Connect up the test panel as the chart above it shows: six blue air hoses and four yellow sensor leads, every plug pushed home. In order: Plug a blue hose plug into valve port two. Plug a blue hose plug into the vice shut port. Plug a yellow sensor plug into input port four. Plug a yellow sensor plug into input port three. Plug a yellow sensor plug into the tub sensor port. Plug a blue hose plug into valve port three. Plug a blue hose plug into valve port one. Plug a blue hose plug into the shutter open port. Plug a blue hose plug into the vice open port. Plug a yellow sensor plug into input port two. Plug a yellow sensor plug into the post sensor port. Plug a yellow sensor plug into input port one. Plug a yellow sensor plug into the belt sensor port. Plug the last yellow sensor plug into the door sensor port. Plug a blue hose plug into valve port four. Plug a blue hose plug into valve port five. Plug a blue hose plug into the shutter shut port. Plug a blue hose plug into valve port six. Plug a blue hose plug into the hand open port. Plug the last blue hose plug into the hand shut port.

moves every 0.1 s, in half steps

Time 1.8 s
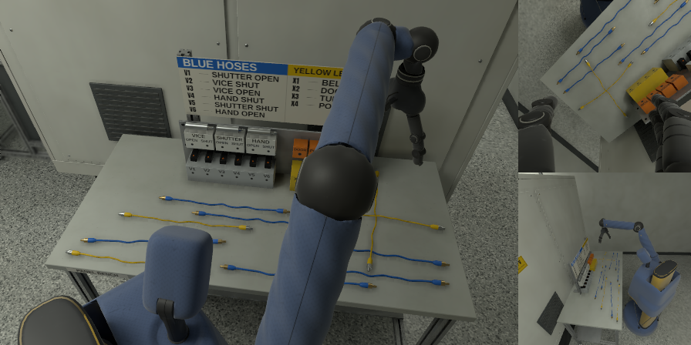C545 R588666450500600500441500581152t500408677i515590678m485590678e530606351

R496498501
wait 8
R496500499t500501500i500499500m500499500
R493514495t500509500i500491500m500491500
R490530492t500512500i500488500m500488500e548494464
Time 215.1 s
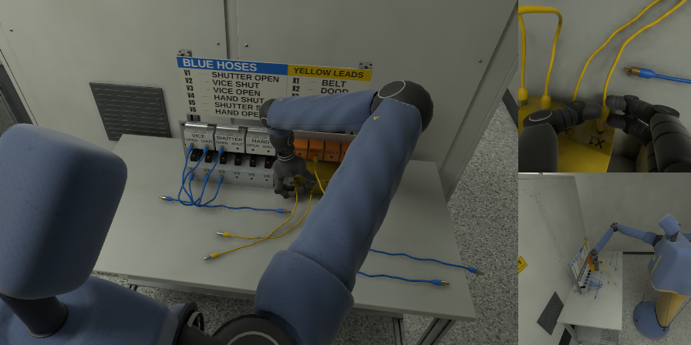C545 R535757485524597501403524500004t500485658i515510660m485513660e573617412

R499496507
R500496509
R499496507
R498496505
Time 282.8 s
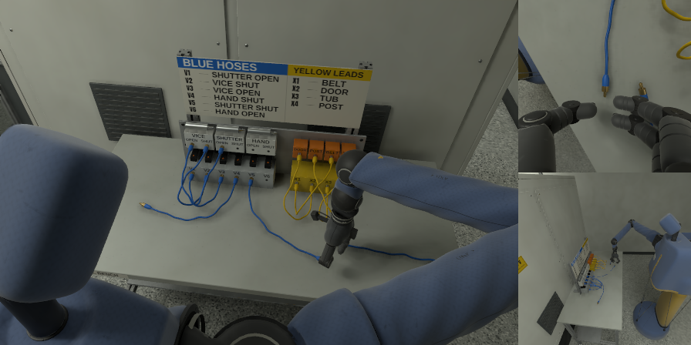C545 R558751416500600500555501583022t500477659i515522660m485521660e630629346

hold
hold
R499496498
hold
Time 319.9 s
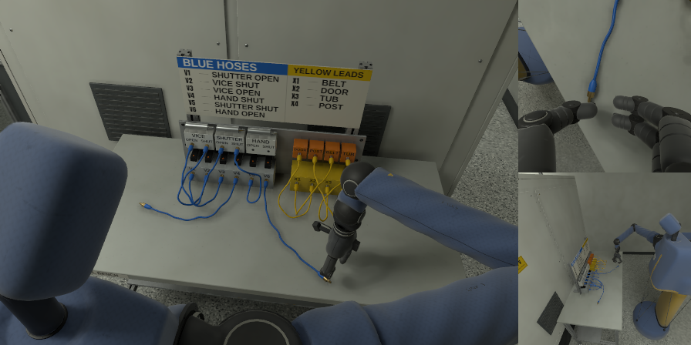C545 R558753409500600503556497583022t500478659i515522660m485521660e634647335

hold
R488504495499498498500t500496500i500504500m500504500
R478514494497496499500e495524512
R468524495496494500500i500503500e491536521
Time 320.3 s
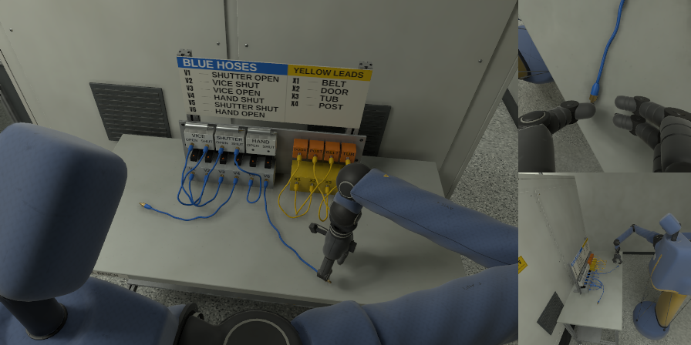C545 R555755409500600502554498584028t500474659i515525660m485524660e633649337

R462530493496492500500e488540525
R465530494497494499500e490526524
R474528494499496498500e493508520
R484528495e495490516
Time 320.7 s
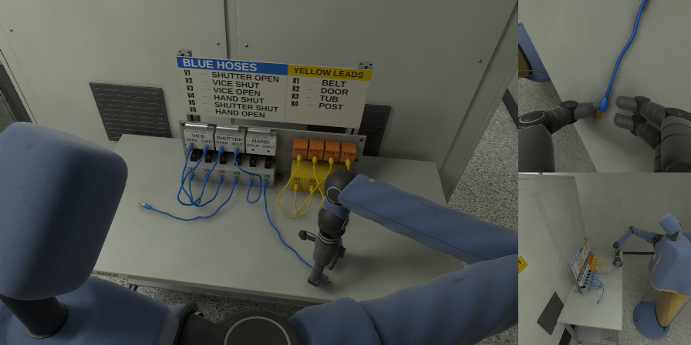C545 R549762408501600500551500586029t500474659i515525660m485525660e631654343

R491528496500498500500e497486511
R496522497e501488502
R497514499e502490499
R499506498
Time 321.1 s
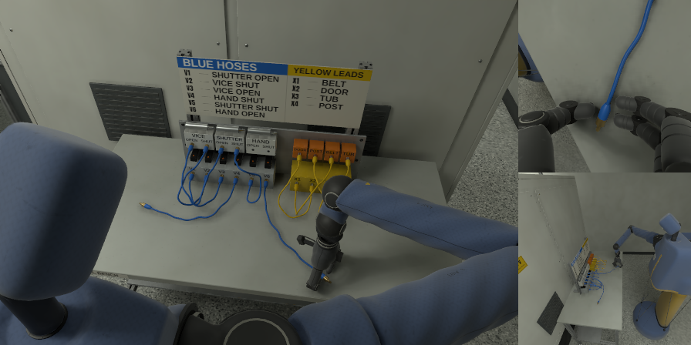C545 R549767408501600500550500587029t500474658i515525660m485525660e630651346

hold
hold
Rt500506500i500496500m500495500
R497498499e502488499
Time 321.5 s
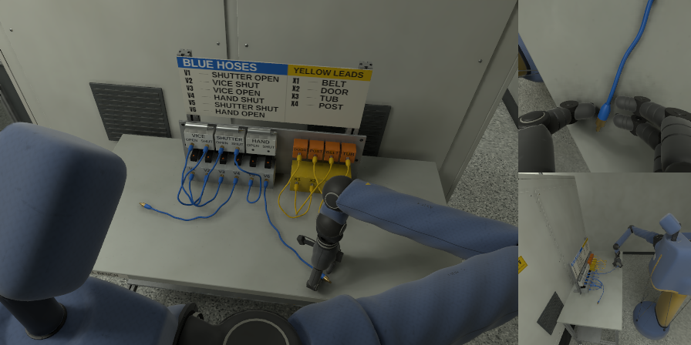C545 R549767408500600500550500587025t500476658i515523659m485523660e630651346

Re499486503
Rt500503501i500496501m500496501e499486503
Ri500496501m500496501
Rt500502501i500496501m500495501
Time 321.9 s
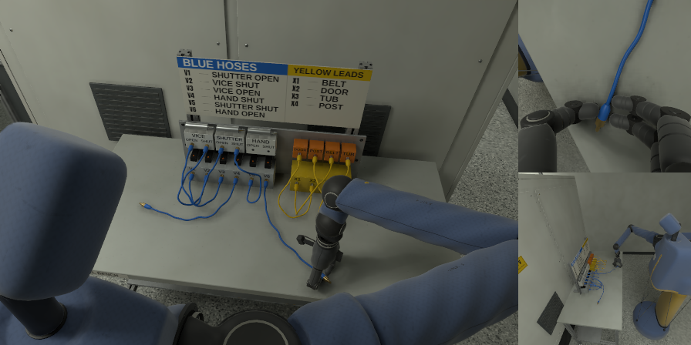C545 R549767408501600500550500587016t500480659i515519660m485518660e630648347

Rt500503500i500495500m500495500
Rt500504500i500495500m500495500
Rt500504500i500495500m500495500
Rt500498500i500495500m500500499
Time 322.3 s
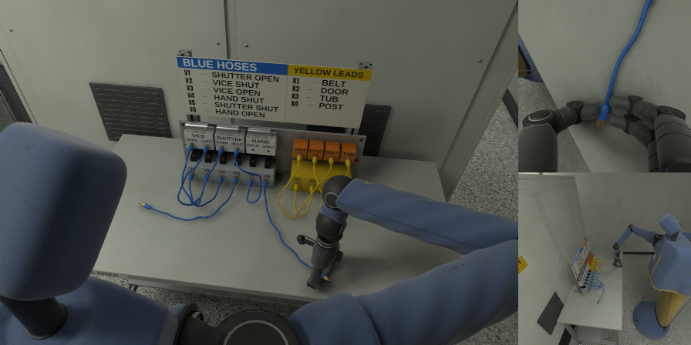C545 R549767408501600500550500587010t500483659i515515661m485514661e630648347

Ri500494499m500500499
R498500496i500494499
Ri500494500
Ri500495500
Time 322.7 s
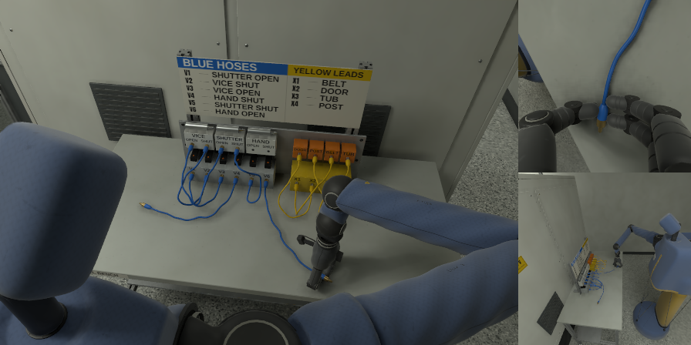C545 R549767408500600500550500586010t500480659i515511660m485514660e630648347

Ri500495500
Ri500494500
hold
R498498496t500503499i500499499
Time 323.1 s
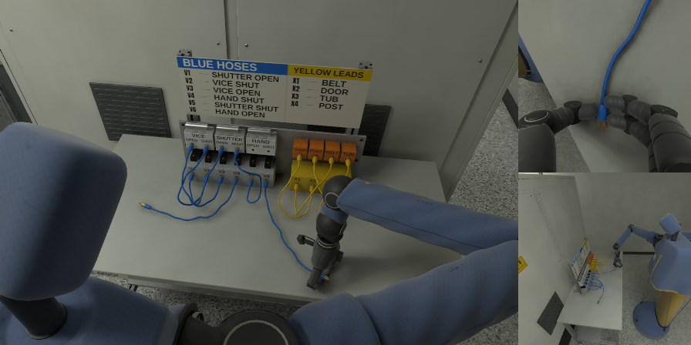C545 R549766408500600500550500586010t500479659i515508661m485514660e630648347

R498498496t500511495i500493495m500494497
Rt500518491i500488492m500488494
Rt500521488i500484490m500484492
Ri500483490
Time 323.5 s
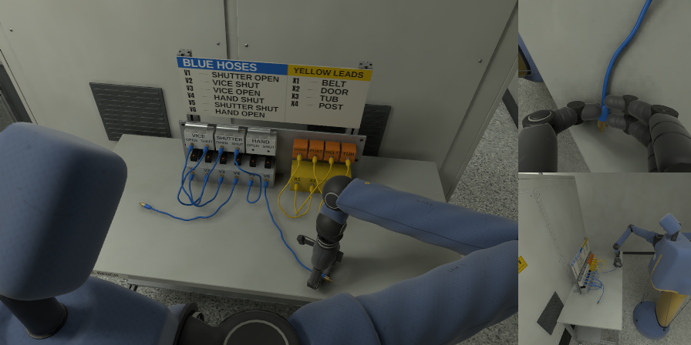C545 R549767408500600500550500586004t500485657i515509660m485513660e630648347

Rt500516491i500484491m500486493
Rt500512494i500487493m500488494
hold
hold
Rt500513493i500486492
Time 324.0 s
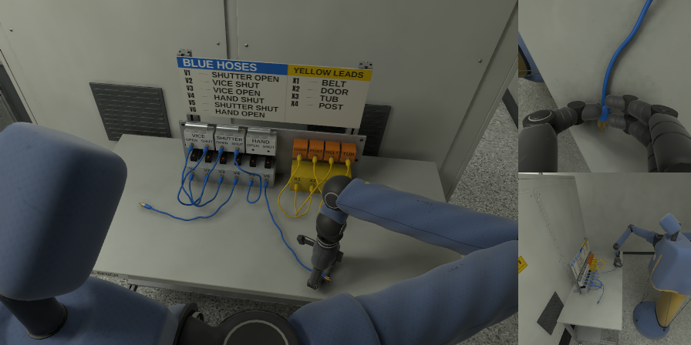C545 R549766408501600500550500586004t500485657i515509661m485513660e630648347

R497494499t500512493
R497484499
R496472500e506512485
R492462507500496500500e503520489
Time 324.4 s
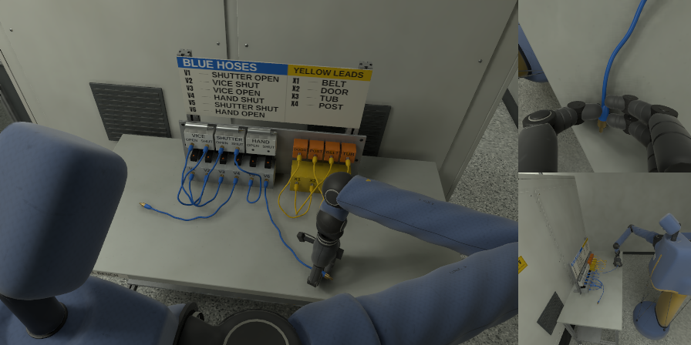C545 R548763408500600500550500587004t500485657i515509661m485513660e630648346

R484452520500488500500t500513493e493504513
R474440537500482500500m500487493e485482535
R464428551499476498500m500488494e480468552
R454414566499470498500e469460569
